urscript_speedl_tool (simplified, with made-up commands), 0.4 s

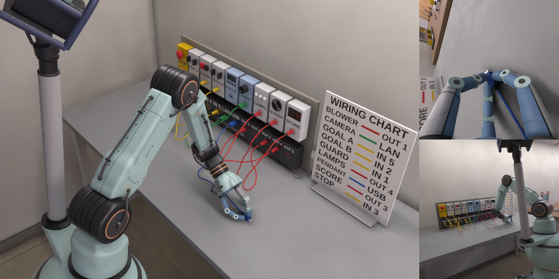R 111 1027 1002, 52 61 -59, -40 79 46, 15, tips 0 -13 146, 15 6 146, -15 6 147. Base. Camera 1044, 0 59 81, 100 1 0

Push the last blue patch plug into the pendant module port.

speedl(in_tool([0.000, 0.000, 0.000, 0.00, 0.00, 0.00]), a=5)
rq_move(255)
set_thumb([0.000, 0.013, -0.005])
set_index([-0.017, -0.011, -0.010])
set_middle([0.017, -0.009, -0.009])
set_base([0.000, 0.000, 0.000])
